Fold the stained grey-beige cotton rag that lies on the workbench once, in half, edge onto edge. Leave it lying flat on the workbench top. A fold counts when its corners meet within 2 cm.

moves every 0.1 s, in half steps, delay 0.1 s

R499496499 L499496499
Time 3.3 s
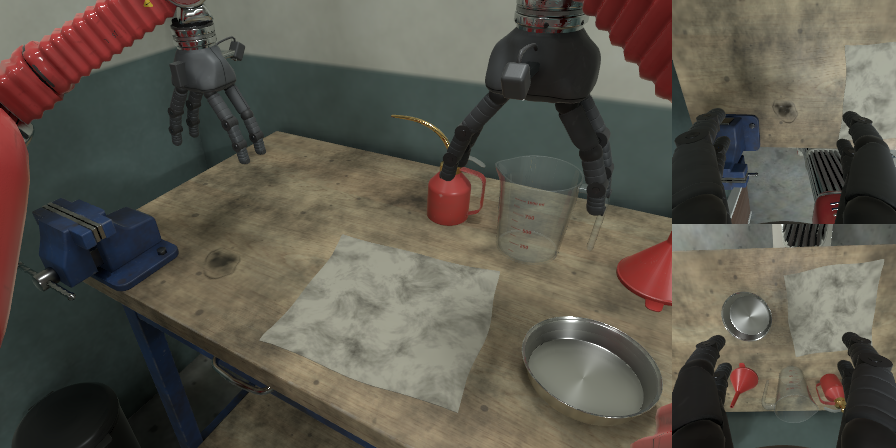C534 R547563355500600500417500555126t518426647i518574647m482574647r482426647e560540282 L450577421500600500583500445126t518574647i518426647m482426647r482574647e384553388

R497502500500494500500t500504500i500496500m500496500r500504500 L505500493500494500500t500496500i500504500m500504500r500496500
R496510504500486500500t500507500i500493500m500493500r500507500e499494496 L513504488500486500500t500493500i500508500m500508500r500492500e500488497
R493520510500476500500t500510500i500490500m500490500r500510500e497486494 L522508480500476500500t500490500i500510500m500510500r500490500e500476492
R491526511500468500500t500510500i500490500m500490500r500510500e496486496 L529510473500468500500t500489500i500510500m500510500r500490500e503472492
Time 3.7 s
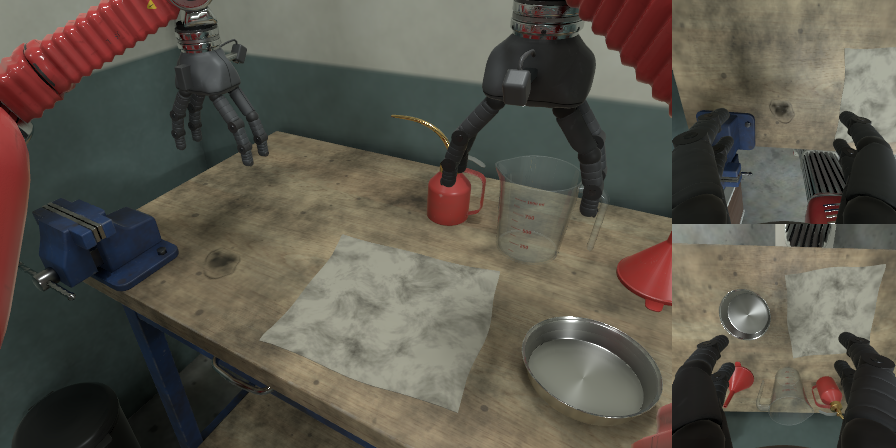C534 R547565356500600500413500549121t518432647i518568647m482568647r482432647e560539282 L452578420500600500587500451121t518569647i518432647m482432647r482568647e384552388

R490532512500462500500t500509500i500490500m500490500r500510500e496488496 L534514472500464500500t500491500i500510500m500510500r500490500e507470490
R491534514500462500500t500507500i500489500m500489500r500511500e499500501 L536516472501462499500t500493500i500511500m500511500r500489500e512466489
R490532512501462501500t500505500i500489500m500489500r500511500e503514506 L535514470501462499500t500495500i500511500m500511500r500489500e512476492
R490534512503462500500t500505500i500489500m500489500r500511500 L534516469500460500500t500495500i500511500m500511500r500489500e516490496
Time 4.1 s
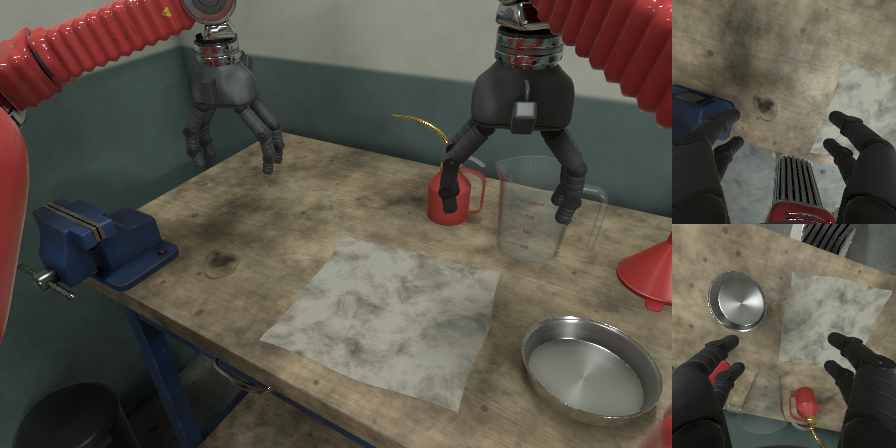C534 R544573359500600499402500520094t518443647i518554647m482554647r482446647e559538282 L461582413500600500598500480094t518557647i518446647m482446647r482554647e387544385

R490534512501462499500t500506500i500489500m500489500r500511500 L535518470500460500500t500494500i500511500m500511500r500489500e521498499
R491534511500462500500t500507500i500489500m500489500r500511500 L534518472499462499500t500493500i500511500m500511500r500489500e523500501
R491536511500462500500t500508500i500491500m500491500r500509500 L534518472499462499500t500492500i500505500m500505500r500495500
R493534510500462500500t500509500i500496500m500496500r500504500 L532518473500462500500t500491500i500505500m500505500r500495500
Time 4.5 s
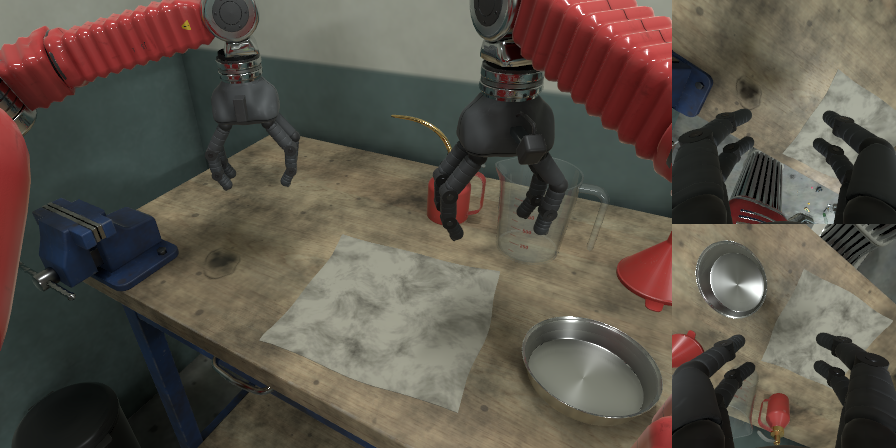C534 R543581362500600500400500495077t518450647i518543647m482543647r482457647e560542284 L468586408500600500600500505077t518550647i518457647m482457647r482543647e390544385

R491534508500462500500t500509500i500497500m500497500r500503500 L532520470500462500500t500491500i500504500m500504500r500496500
R494536508500462500500t500499500 L534522472501462499500t500502500i500502500m500502500r500498500
R493536507500462500500t500505499i500487498m500487498r500513498 L532524473501462499500t500494499i500514498m500514498r500486498
R493536507501462499500t500501500i500499500m500499500r500501500 L529524473500462500500t500498500i500501500m500501500r500499500
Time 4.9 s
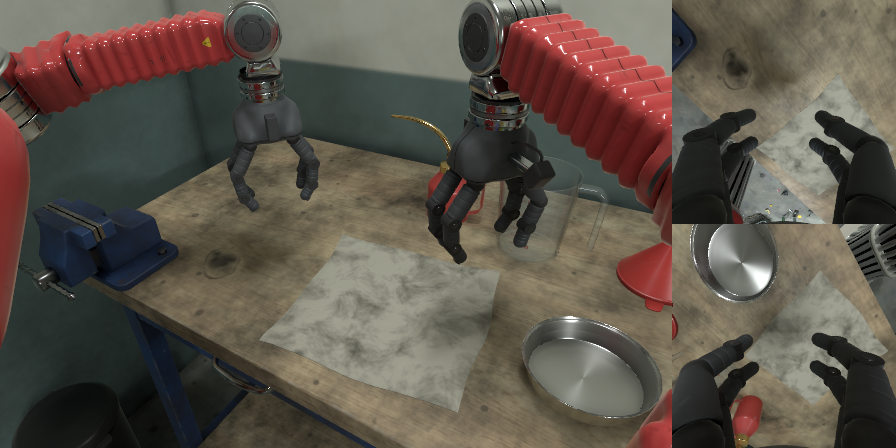C534 R541589364500600499406500466066t518457647i518539647m482539647r482461647e560547286 L476591402500600500594500534067t518544647i518461647m482461647r482539647e395544385

R494536505500462500500t500505500i500501500m500501500r500499500e504518502 L528524474500462500500t500496500
R494536505500462500500e503514503 L531526474500462500500t500498500
R496536504500462500500t500502500 L529528476500462500500
R496536504501462501500 L526530476500462500500
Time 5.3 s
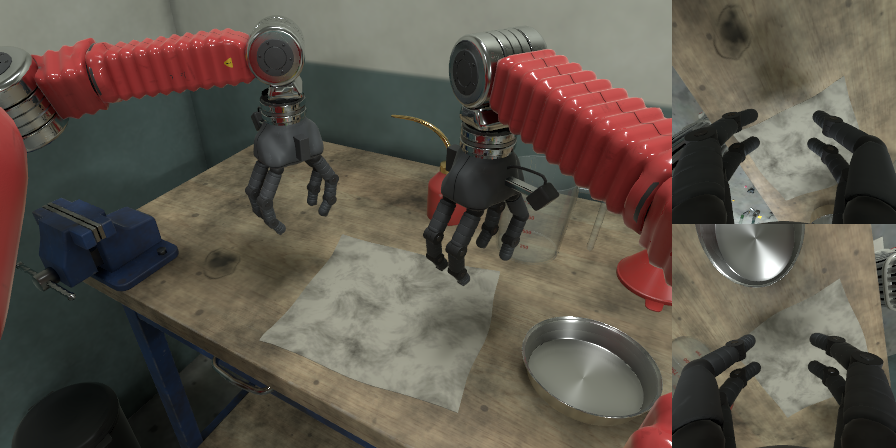C534 R540598366500600499422500438060t518461647i518537647m482537647r482463647e561552288 L483598396499600500578500562061t518539647i518462647m482462647r482538647e402545385

R496536504501462501500 L525534477499462499500
R496536504501462499500 L523536478499462499500
R497536503501464499500 L520534484501464499500
R497532500500468500500 L515532486501468499500
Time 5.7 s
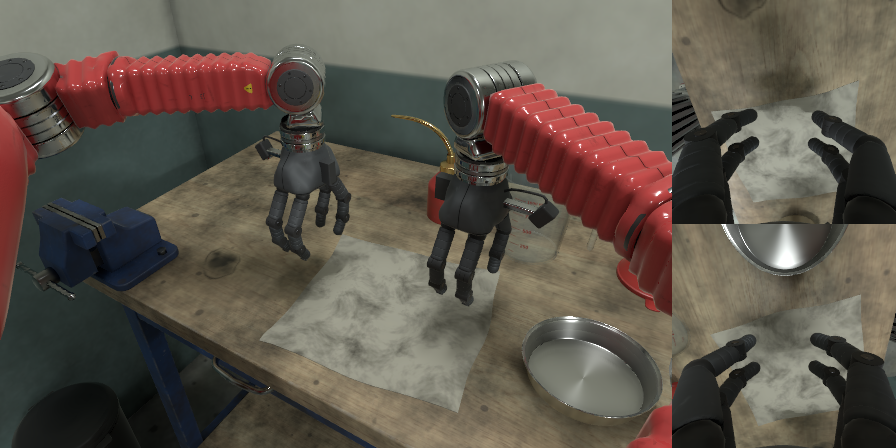C534 R540607367500600500442500418060t518462647i518538647m482538647r482462647e562558288 L488606393500600500558500582060t518538647i518462647m482462647r482538647e407547385

R497524500500474500500 L510528488500474500500
R497518500500480500500 L507520490500480500500
R497510500500488500500 L504510496500486500500
L500502497
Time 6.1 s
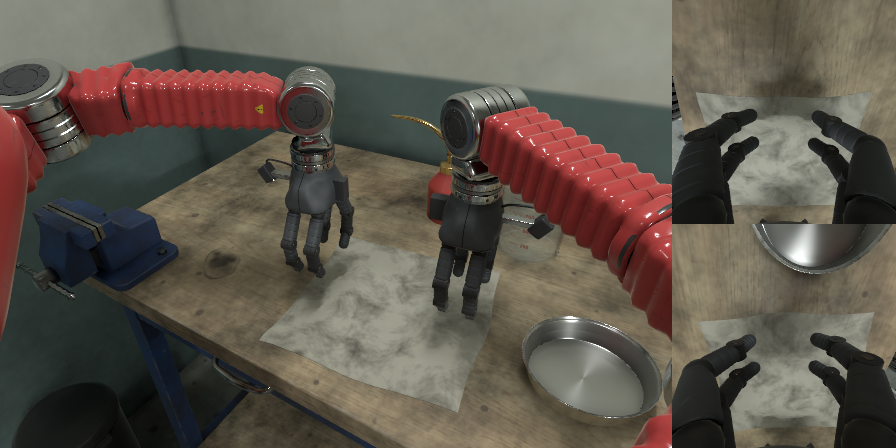C534 R539612367500600500456500410060t518462647i518538647m482538647r482462647e563561289 L491612391500600500544500590060t518538647i518462647m482462647r482538647e409548385

hold
hold
hold
hold
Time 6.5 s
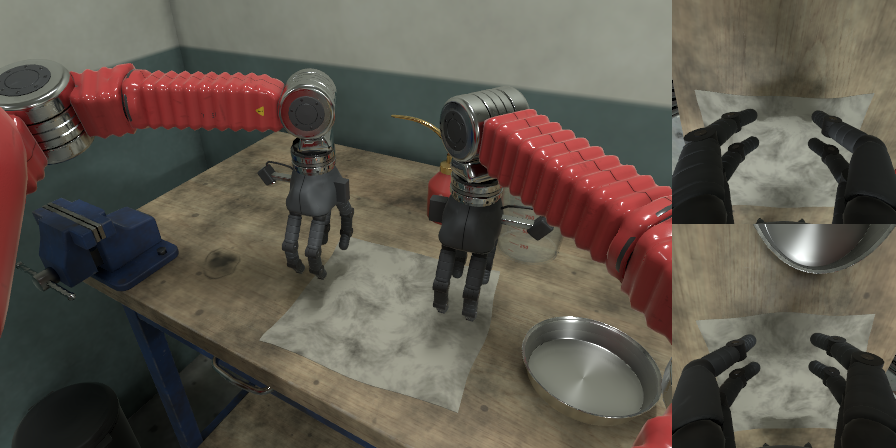C534 R539612367500600500456500410060t518462647i518538647m482538647r482462647e563561289 L491612391500600500544500590060t518538647i518462647m482462647r482538647e409548385

R500496497
R500494497 L499494499
hold
hold
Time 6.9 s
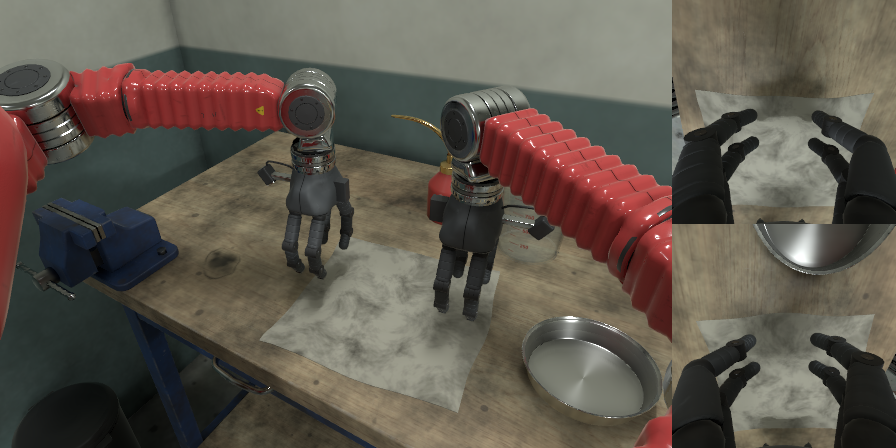C534 R539612367500600500456500410060t518462647i518538647m482538647r482462647e563560289 L491612391500600500544500590060t518538647i518462647m482462647r482538647e409548385

R499496499
hold
R496502498 L497502497
R492522500 L499522499500502500500
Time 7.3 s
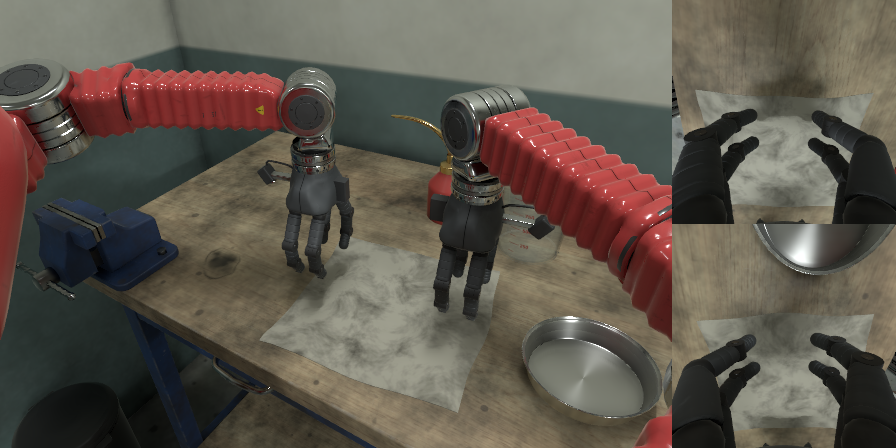C534 R539612367500600500456500410060t518462647i518538647m482538647r482462647e563561289 L490612391500600500544500590060t518538647i518462647m482462647r482538647e409548385

R492544500e503518500 L500544500
R494548500e503518500 L501550499
R497540500501500499500e503516500 L500540497
R499526499 L500526497
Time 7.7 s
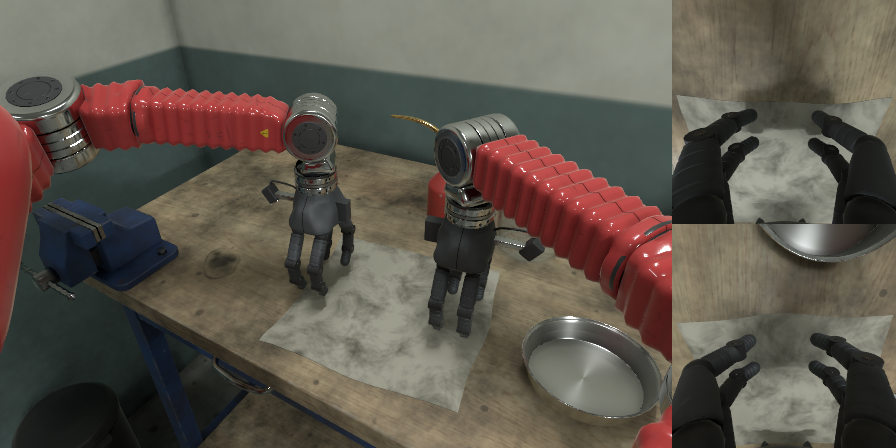C534 R538621367500600500456500410060t518462647i518538647m482538647r482462647e563564289 L491621391500600500545500590060t518538647i518462647m482462647r482538647e409552386

R500518497 L497518500501500499500
R499510499 L497510500
R499506499 L499506499
hold
